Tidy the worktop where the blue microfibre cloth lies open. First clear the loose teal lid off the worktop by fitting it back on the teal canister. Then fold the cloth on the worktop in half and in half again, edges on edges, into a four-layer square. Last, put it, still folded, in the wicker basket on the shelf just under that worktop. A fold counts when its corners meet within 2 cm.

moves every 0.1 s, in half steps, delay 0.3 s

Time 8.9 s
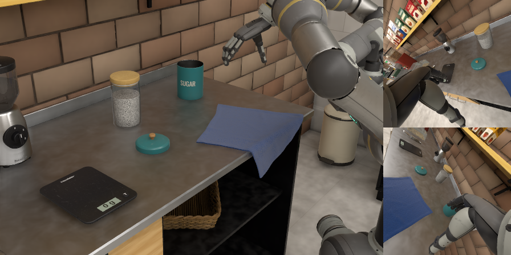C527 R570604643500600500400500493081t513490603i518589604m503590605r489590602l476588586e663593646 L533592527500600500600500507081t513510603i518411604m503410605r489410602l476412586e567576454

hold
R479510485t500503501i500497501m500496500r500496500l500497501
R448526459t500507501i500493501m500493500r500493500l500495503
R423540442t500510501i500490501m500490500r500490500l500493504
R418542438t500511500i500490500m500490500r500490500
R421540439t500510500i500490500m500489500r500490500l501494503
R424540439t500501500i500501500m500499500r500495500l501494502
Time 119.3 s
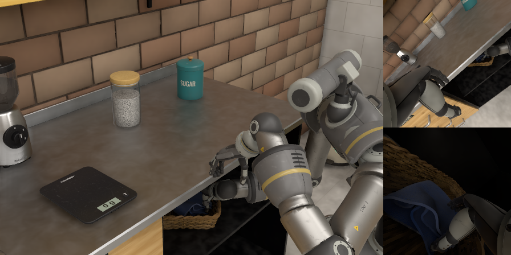C527 R509766612483595526448469580081t513493603i518589604m504590605r489590603l476588586e607725597 L525660494500600500575500434057t513495604i517425606m503426606r489425602l476423591e566657415

hold
Rt502501500
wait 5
Rt501501501
hold
hold
Rt501500500
hold
hold
hold
Rt500500499
hold
Rt500501500
Rt500501501
hold
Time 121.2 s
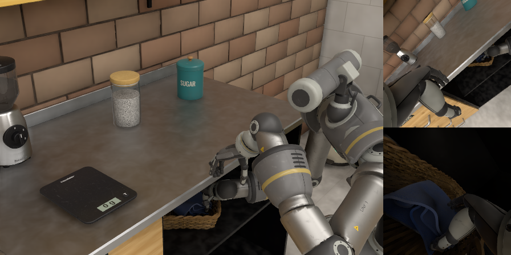C527 R509766612483595526448469580081t514494603i518589604m504590605r489590603l476588586e607725597 L525660494500600500575500434057t513495604i517425606m503426606r489425602l476423591e566657415

hold
hold
hold
hold
Rt500499500
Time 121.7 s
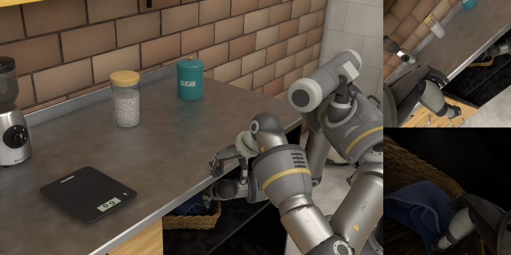C527 R509766612483595526448469580081t513494604i518589604m504590605r489590603l476588586e607725597 L525660494500600500575500434057t513495604i517425606m503426606r489425602l476423591e566657415

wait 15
R491502494502496499500
R482502488503494500500
R476502488501494502500t501500500
R476502488501494502500
R478502486501492502500e482498503
R478502486501492502500e484496505
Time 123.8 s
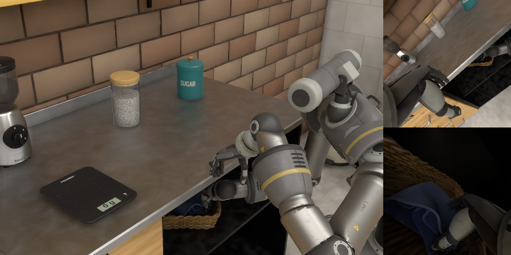C527 R507766611482595526446469578081t512494604i518589604m504590605r489590603l476588586e606725597 L525660494500600500575500434057t513495604i517425606m503426606r489425602l476423591e566657415

R476502488501494502500t503499500
R476502488501494502500
R476502488500494500500t503499500
R476502488500494500500
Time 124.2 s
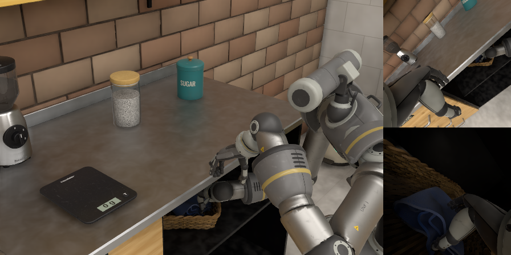C527 R502766608480595525443468575081t511494604i518589604m504590605r489590603l476588586e602725597 L525660494500600500575500434057t513495604i517425606m503426606r489425602l476423591e566657415

R476502488500492500500t503500500
R477502489501492502500t503500500
R476502490501494502500
R479502491500494500500
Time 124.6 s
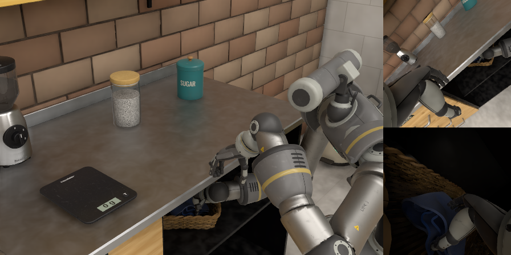C527 R497766606479595525439468573081t512494604i518589604m504590605r489590603l476588586e598724596 L525660494500600500575500434057t513495604i517425606m503426606r489425602l476423591e566657415

R485502493
hold
hold
hold
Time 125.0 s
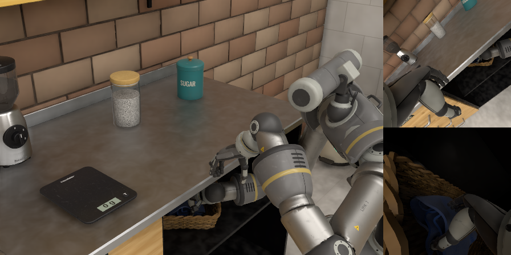C527 R492766604478595524436468569081t513494604i518589604m504590605r489590603l476588586e595724595 L525660494500600500575500434057t513495604i517425606m503426606r489425602l476423591e566657415

hold
hold
hold
hold
hold
hold
hold
hold
Rt501500500
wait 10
Rt500500499
hold
Rt500501500
hold
Rt500501501
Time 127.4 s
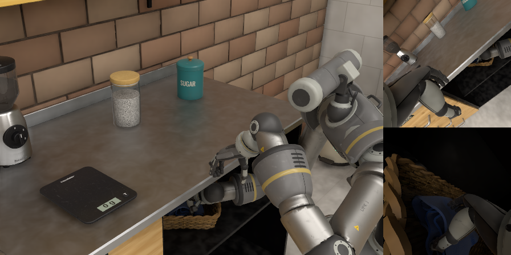C527 R492766603478595523435468569081t514494603i518589604m504590605r489590603l476588586e594724595 L525660494500600500575500434057t513495604i517425606m503426606r489425602l476423591e566657415

hold
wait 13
R498484501500500500500t499509502i500497501m500497500r500497500l500498501
R498464501499500498500t499511501i500493501m500493500r500493500l500496502
R502454499498500497500t499513501i500491501m500490500r500491500l500493503
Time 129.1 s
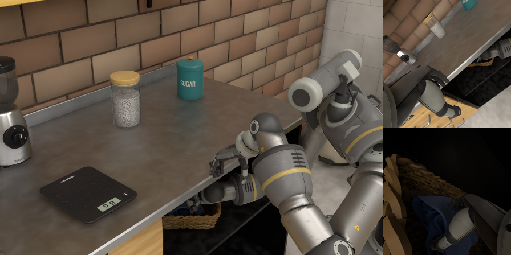C527 R492766603478595523435468569081t514494603i518589604m504590605r489590603l476588586e594724595 L525660494500600500575500434057t513495604i517425606m503426606r489425602l476423591e566657415

R506458498495500496500t500510500i500490500m500489500r500490500l500494503e501498512
R514470492493496493500t500509500i500490500m500490500r500490500l500495503
R521480488490492490500t500507500i500490500m500490500r500489500l501494503
R525486484488490487500t500506500i500490500m500489500r500489500l501491502
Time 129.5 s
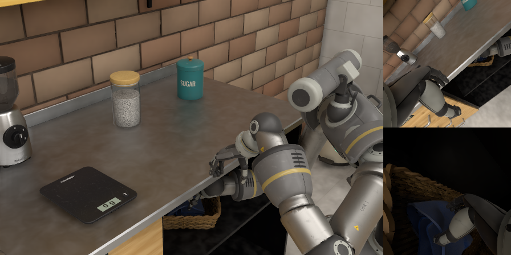C527 R492759603480595522435470570062t513506605i517580606m504581605r489581603l476582589e594724596 L525660494500600500575500434057t513495604i517425606m503426606r489425602l476423591e566657415

R527490483488490487500t500501500i500490500m500489500r500490500l500490501
R527492483489490488500t500501500i500496500m500495500r500496500l500490500
R527494486490492490500t500499500m499500500r500496500l500496500
R516496491493496493500t500508498i500496499m500499499r500498500l500497500
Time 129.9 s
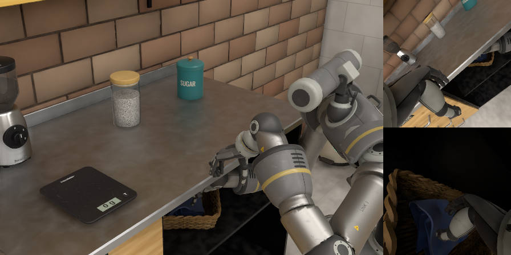C527 R497755600486598513429481568040t513515605i517567606m504567605r489567603l477572592e596724598 L525660494500600500575500434057t513495604i517425606m503426606r489425602l476423591e566657415

Rt500501500i500498500m500498500l500499500
Rt500503500i500497500
R500500500t500498500i500501500l500499500
Rt500499500
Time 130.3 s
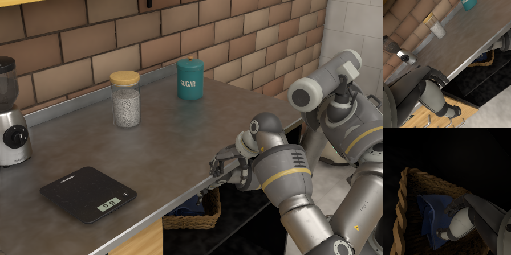C527 R501754597492599507425489565032t513518604i517562605m503564605r489563603l477565592e599724600 L525660494500600500575500434057t513495604i517425606m503426606r489425602l476423591e566657415

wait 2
R501520492509490496500
R502542482520480493500
R502552479524476492500
R500548480521478492500
